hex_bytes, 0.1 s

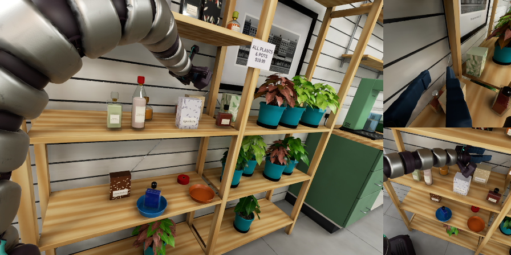R 36 62 933, 33 30 90, 94 1 -35, 50. Camera 1200, 5 30 95, 99 -15 0

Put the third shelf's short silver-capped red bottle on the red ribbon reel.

7CE7898177307E5856926
